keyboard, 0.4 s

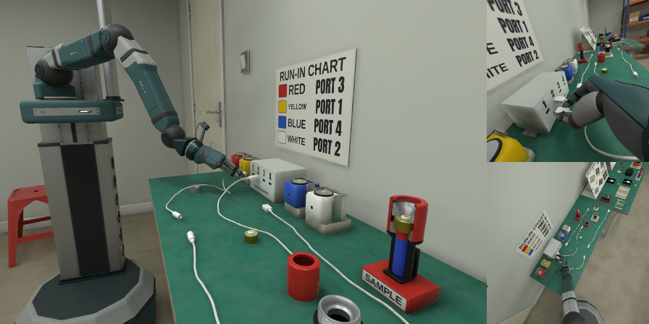R -15 201 791, 76 59 26, 34 -2 -94, 3, tips 18 35 124, 16 60 125, 7 45 63. Base. Camera 1060, 0 21 98, 100 1 0

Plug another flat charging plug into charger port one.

> d13 f2 w6 q1 j1 x3 thumb -1 0 0
